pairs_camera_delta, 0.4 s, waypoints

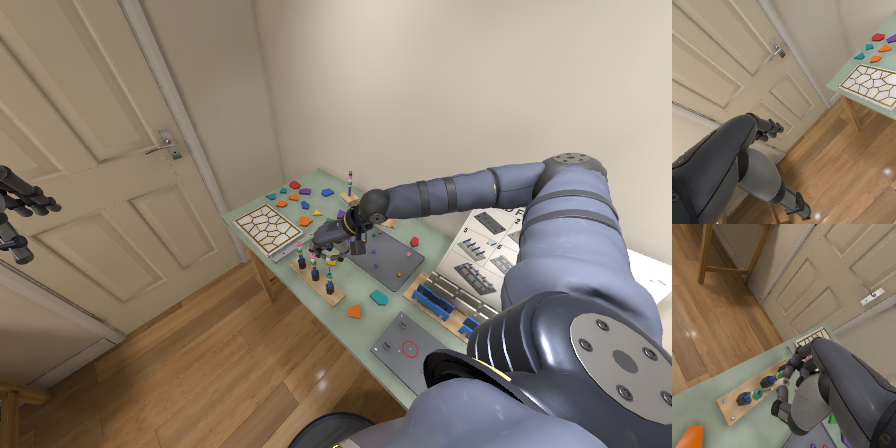R -20 96 614, 0 72 69, -97 -18 18, 3, tips 18 34 106, 19 58 108, 6 45 64, -10 42 57, -22 41 52. L -441 6 329, 0 73 69, 51 59 -62, 96, tips 15 12 123, 21 -106 124, 4 -106 125, -13 -107 122, -28 -104 102. Base. Head -31 44. Camera 670, 0 -73 -69

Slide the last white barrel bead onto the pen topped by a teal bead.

R: position x=+2 y=+16 z=+16 grip=-3 thumb thumb_x=+0 thumb_y=+2 thumb_z=-1 index index_x=+1 index_y=-4 index_z=-2 middle middle_x=+0 middle_y=+0 middle_z=+0 ring ring_x=+1 ring_y=-1 ring_z=+1 little little_x=+0 little_y=+0 little_z=+0 | L: position x=+0 y=+0 z=+0 | base forward=+0 left=+0 turn_left=+0.0 | head pan=+0.1 tilt=+0.1
